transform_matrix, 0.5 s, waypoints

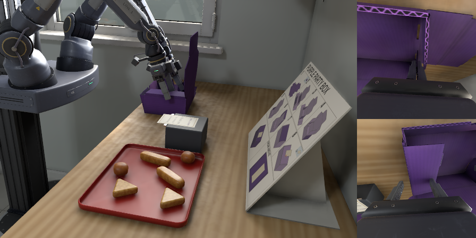R 545 -17 90, 33 12 -94, -7 99 10, 70. L 544 211 46, 54 2 -84, -4 100 0, 2. Base. Camera 817 -1092 437, -19 90 -38, 97 23 5
right matrix: -0.941 -0.068 0.333 0.545 -0.030 0.992 0.119 -0.017 -0.338 0.102 -0.935 0.090; gripper: 0.070
left matrix: -0.840 -0.043 0.541 0.544 -0.038 0.999 0.021 0.211 -0.541 -0.003 -0.841 0.046; gripper: 0.002
base: 0.000 0.000 0.000

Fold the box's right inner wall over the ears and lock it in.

right matrix: -0.941 -0.068 0.332 0.544 -0.033 0.993 0.111 -0.017 -0.338 0.094 -0.937 0.084; gripper: 0.066
left matrix: -0.840 -0.043 0.540 0.545 -0.038 0.999 0.021 0.212 -0.541 -0.003 -0.841 0.045; gripper: 0.032
base: 0.000 0.000 0.001
